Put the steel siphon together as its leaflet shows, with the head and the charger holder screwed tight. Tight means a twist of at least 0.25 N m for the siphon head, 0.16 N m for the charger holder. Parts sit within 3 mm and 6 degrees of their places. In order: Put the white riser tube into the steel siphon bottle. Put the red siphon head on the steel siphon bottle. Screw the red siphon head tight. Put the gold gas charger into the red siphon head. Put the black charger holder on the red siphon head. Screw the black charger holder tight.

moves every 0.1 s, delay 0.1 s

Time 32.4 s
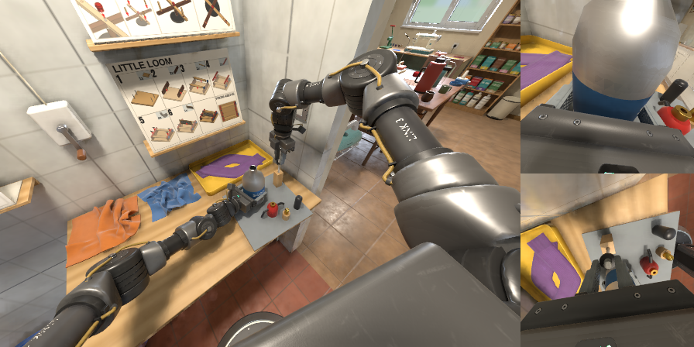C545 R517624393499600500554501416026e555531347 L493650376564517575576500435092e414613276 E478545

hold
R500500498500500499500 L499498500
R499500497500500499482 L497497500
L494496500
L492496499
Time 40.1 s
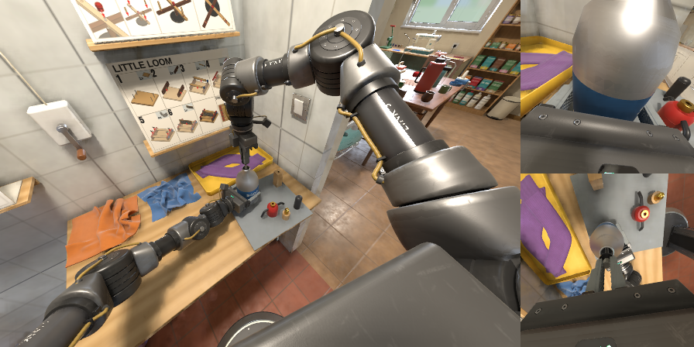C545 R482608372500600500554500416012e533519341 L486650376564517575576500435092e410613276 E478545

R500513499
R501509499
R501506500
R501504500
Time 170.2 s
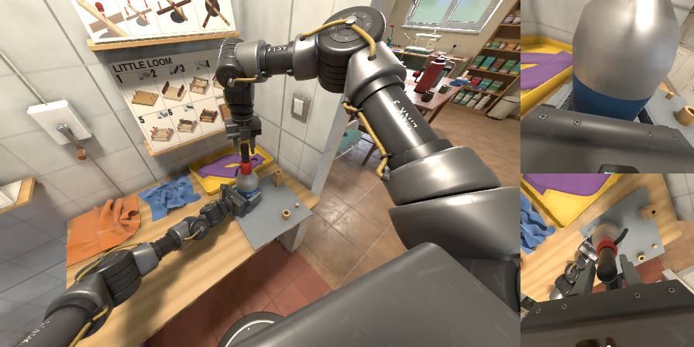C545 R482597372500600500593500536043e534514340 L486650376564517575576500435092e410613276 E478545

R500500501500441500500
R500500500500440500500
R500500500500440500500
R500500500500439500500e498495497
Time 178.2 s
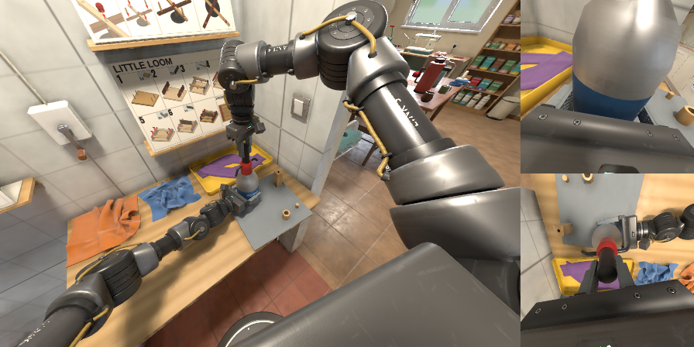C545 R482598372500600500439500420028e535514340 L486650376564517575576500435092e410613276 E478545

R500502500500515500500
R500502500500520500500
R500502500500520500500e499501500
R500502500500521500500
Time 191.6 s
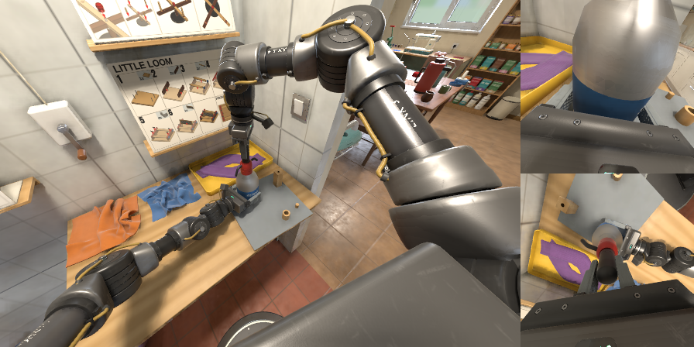C545 R482598372500600500484500401029e535515341 L486650376564517575576500435092e410613276 E478545

R500503500500516500500e500498499
R501503500500522500500
R501503500500522500500
R501503500500523500500
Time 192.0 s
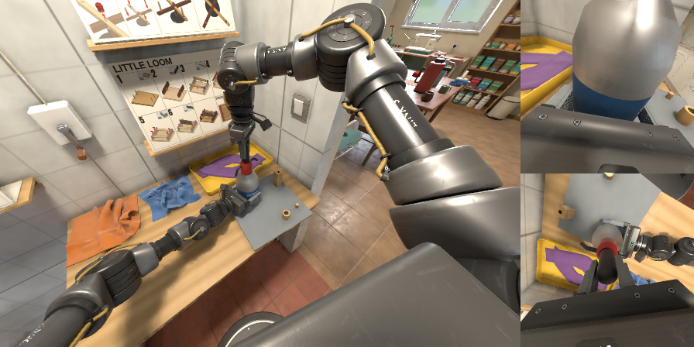C545 R482598372500600500468500405029e535515340 L486650376564517575576500435092e410613276 E478545

R501503501499522500500e500501500
R500503501500522500500
R500503500500522500500e500498499
R500503500500523500500
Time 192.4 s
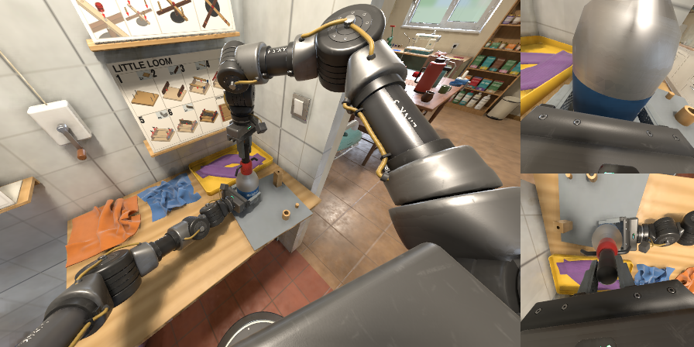C545 R482598372500600500442500418029e535515340 L486650376564517575576500435092e410613276 E478545

R501503500500521500500
R500503500500514500500
R500503500500507500500
hold
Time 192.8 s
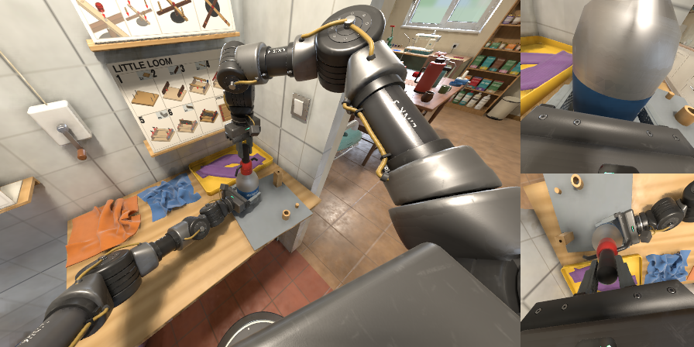C545 R482598372500600500423500436029e535515341 L486650376564517575576500435092e410613276 E478545

hold
R501503500500504500504
R501503500500508500500e501500500
R501503500500511500500
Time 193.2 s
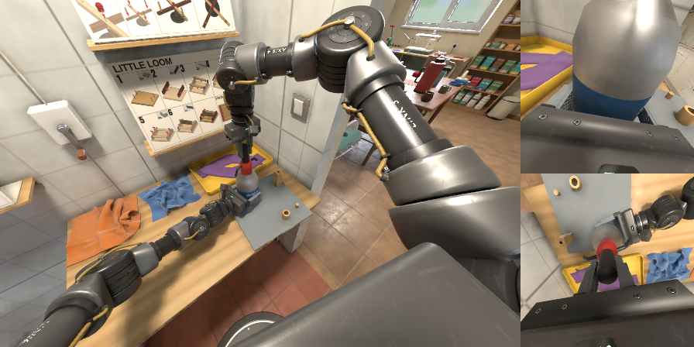C545 R482598372500600500422500438029e535515341 L486650376564517575576500435092e410613276 E478545

R500503500500511500500e499498499
R500502500500511500500
R500502501500512500500
R500502501500512500500
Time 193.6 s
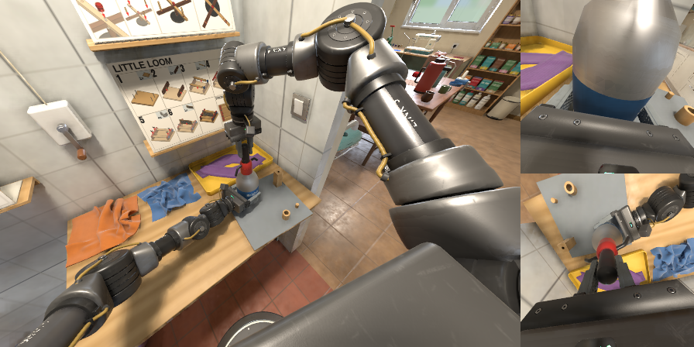C545 R482598372500600500413500450029e535515340 L486650376565517574576500434092e409613276 E478545

R500502501500511500500
R500501500500508500500
hold
hold
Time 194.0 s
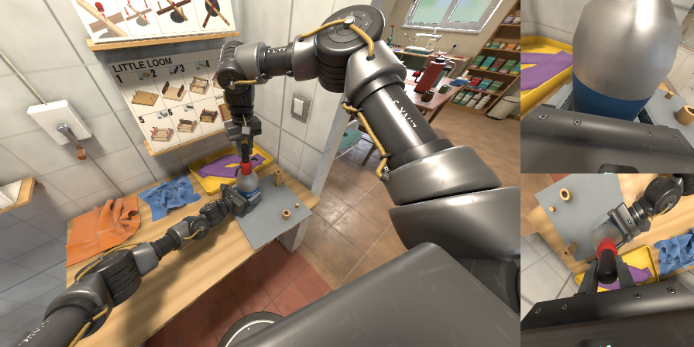C545 R482598372500600500408500460029e535515341 L486650376565517574575500434092e409613276 E478545

hold
R500501500500501500540 L500501500500499500518
R500501500500501500540
R500501500500501500540 L500500500
R500501500500501500537
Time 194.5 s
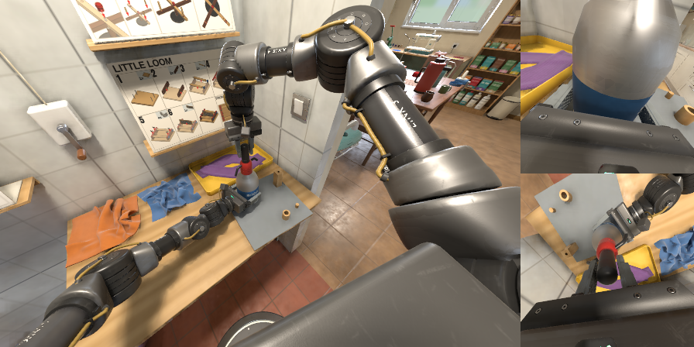C545 R482598372500600500408500461040e535515341 L486650376565517574575500434103e409613276 E478545

hold
hold
L500500500
hold
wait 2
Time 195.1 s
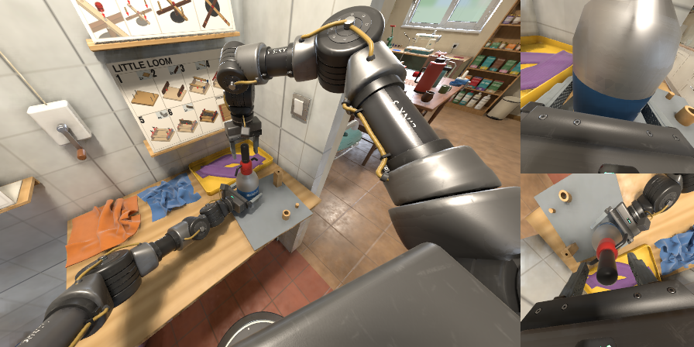C545 R482598372500600500408500461070e535515340 L486650376564517575576500435110e410613275 E478545

R500496500 L498499498
R500491499 L496498495
R500485500 L492498491
R500481500e498484492 L491497488
R500476500e497478489 L488496485
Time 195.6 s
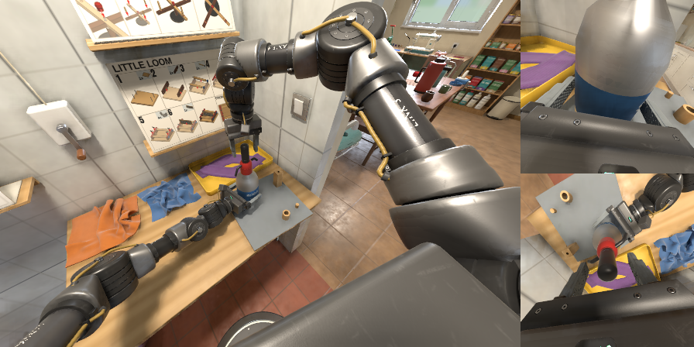C545 R482595372500600500408500461070e534512339 L484649374564517575576500435110e405613273 E478545

R500471499e497477487 L487495483
R502469497 L485495482
R504469494 L485495483
R509473490e511478489 L485494484
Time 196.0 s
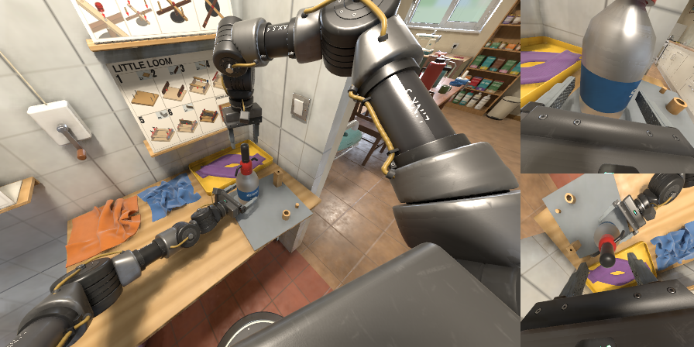C545 R483584371500600500408500461070e535504335 L479647368564517575576500435110e397614269 E478545

R514477485e517476489 L486494484
R518482482e524479491 L487493484
R520485480 L487493484
R520490479 L487493485
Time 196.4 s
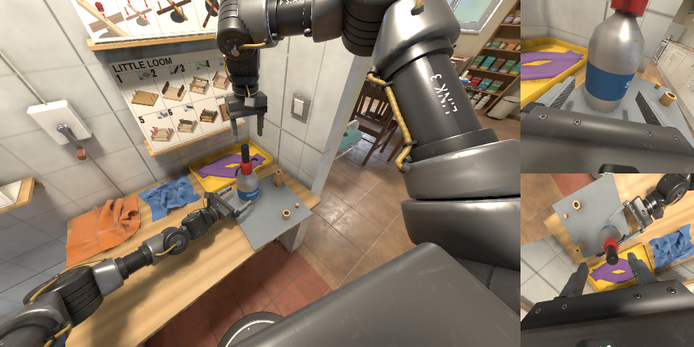C545 R488576366500600500408500461070e543496331 L474645362564517575576500435110e389613264 E478545

R520493479 L487492485
R520495477 L487491485
R521495477 L487492485
R521497477 L489493486
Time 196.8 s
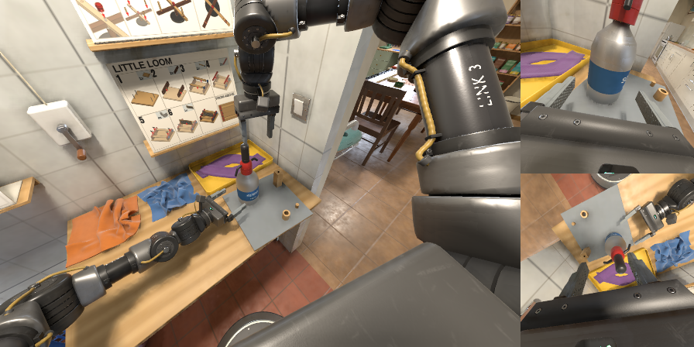C545 R495573358500600500408500461070e551494330 L469643357564517575576500435110e383612261 E478545

R518498480 L491494488
R515499485e517494494 L492494490
R512499488e513493493 L493495492
R509500491e510492492 L495496494
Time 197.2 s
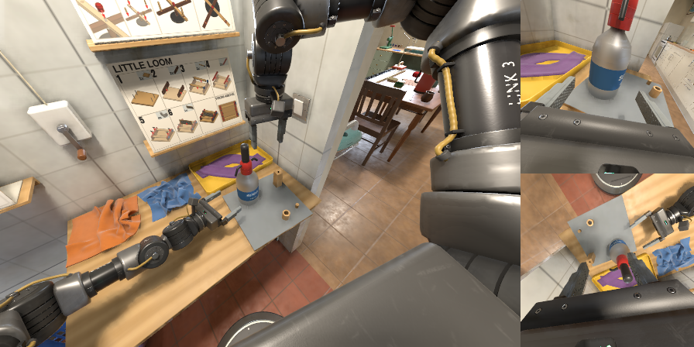C545 R502572350500600500408500461070e561492328 L465640351564517575576500435110e377610256 E478545

R506500493e506494494 L496497496
R504500496
hold
hold
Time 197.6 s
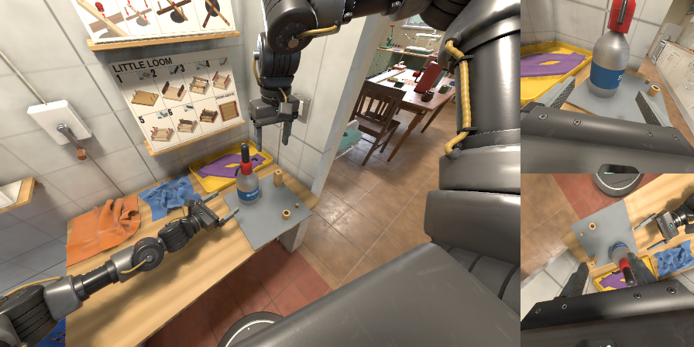C545 R505572348500600500408500461070e563490327 L464639350564517575576500435110e376610255 E478545

hold
hold
hold
hold
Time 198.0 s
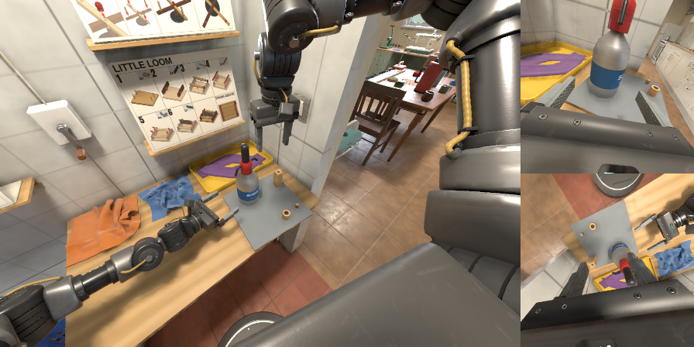C545 R505572348500600500408500461070e563490327 L464639350564517575576500435110e376610255 E478545

hold
hold
hold
hold
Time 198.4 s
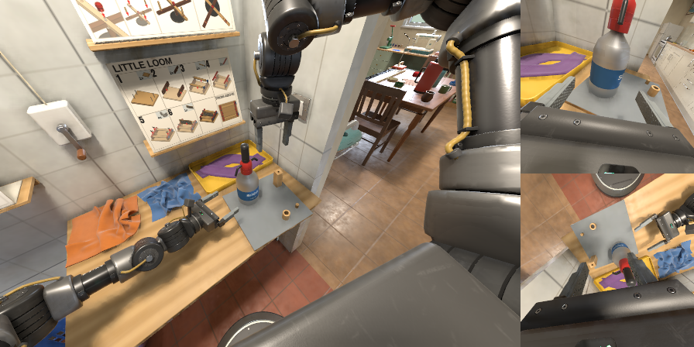C545 R505572348500600500408500461070e563490327 L464639350564517575576500435110e376610255 E478545

hold
hold
hold
hold
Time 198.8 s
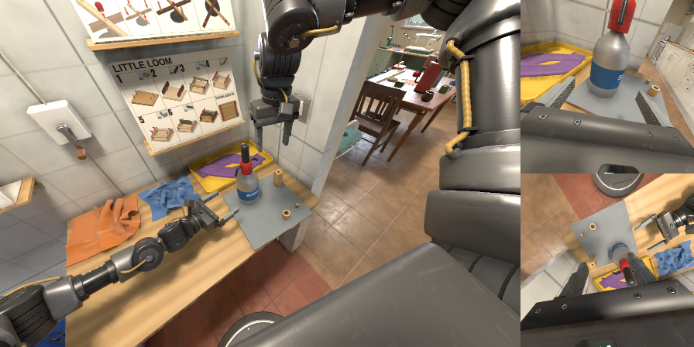C545 R505572348500600500408500461070e563490327 L464639350564517575576500435110e376610255 E478545

done
